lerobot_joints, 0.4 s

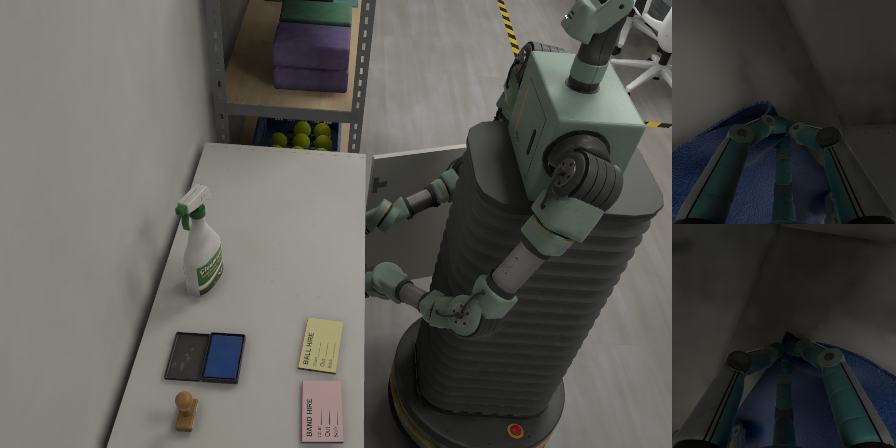R joints 9 7 -30 73 -22 -35 -119, 561 -124 645, 83 4 -55, -55 -3 -83, 4, tips 0 -8 148, 11 3 146, -10 6 146. L joints 22 15 -63 70 132 48 72, 561 76 645, 84 -10 -53, 53 -6 85, 2, tips 0 7 147, 8 2 144, -9 -7 147. Torso joints 396. Camera 522 1120 1929, -1 -72 -69, -100 -4 6
{"right_j1.pos": 9.1, "right_j2.pos": 7.4, "right_j3.pos": -30.3, "right_j4.pos": 73.4, "right_j5.pos": -21.9, "right_j6.pos": -35.3, "right_j7.pos": -119.1, "right_grip.pos": 3, "right_thumb_x.pos": 0.0, "right_thumb_y.pos": -7.8, "right_thumb_z.pos": 147.5, "right_index_x.pos": 10.6, "right_index_y.pos": 2.6, "right_index_z.pos": 146.4, "right_middle_x.pos": -10.0, "right_middle_y.pos": 5.8, "right_middle_z.pos": 145.8, "left_j1.pos": 22.1, "left_j2.pos": 14.8, "left_j3.pos": -63.1, "left_j4.pos": 70.2, "left_j5.pos": 131.7, "left_j6.pos": 47.5, "left_j7.pos": 71.7, "left_grip.pos": 1, "left_thumb_x.pos": 0.0, "left_thumb_y.pos": 6.9, "left_thumb_z.pos": 146.9, "left_index_x.pos": 7.6, "left_index_y.pos": 1.7, "left_index_z.pos": 144.4, "left_middle_x.pos": -9.4, "left_middle_y.pos": -6.9, "left_middle_z.pos": 146.7, "t1.pos": 396.2}

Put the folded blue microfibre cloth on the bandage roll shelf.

{"right_j1.pos": 19.3, "right_j2.pos": 2.2, "right_j3.pos": -25.8, "right_j4.pos": 48.7, "right_j5.pos": -40.2, "right_j6.pos": -19.4, "right_j7.pos": -111.6, "right_grip.pos": 16, "right_thumb_x.pos": 0.0, "right_thumb_y.pos": 16.6, "right_thumb_z.pos": 131.8, "right_index_x.pos": -19.0, "right_index_y.pos": -10.5, "right_index_z.pos": 124.9, "right_middle_x.pos": 16.9, "right_middle_y.pos": -9.8, "right_middle_z.pos": 125.5, "left_j1.pos": 28.8, "left_j2.pos": 4.8, "left_j3.pos": -59.4, "left_j4.pos": 43.3, "left_j5.pos": 126.7, "left_j6.pos": 29.2, "left_j7.pos": 86.1, "left_grip.pos": 16, "left_thumb_x.pos": 0.0, "left_thumb_y.pos": -16.2, "left_thumb_z.pos": 131.8, "left_index_x.pos": -18.5, "left_index_y.pos": 11.0, "left_index_z.pos": 125.8, "left_middle_x.pos": 18.7, "left_middle_y.pos": 11.1, "left_middle_z.pos": 124.4, "t1.pos": 396.2}
